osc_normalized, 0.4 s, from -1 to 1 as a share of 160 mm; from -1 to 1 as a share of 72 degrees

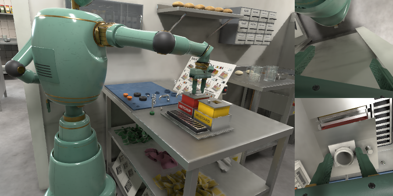R 290 -641 986, 0 1 -100, -86 50 1, 46. L 70 262 711, 1 2 -100, -53 85 1, 110. Base. Camera -723 -926 1271, 82 48 -32, 52 -85 5

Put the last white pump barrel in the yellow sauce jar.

[0.003, 0.008, 0.031, 0.000, 0.000, 0.000, 0.17, 0.000, 0.000, 0.000, 0.000, 0.000, 0.000, -1.00, 0.000, 0.000, 0.000]
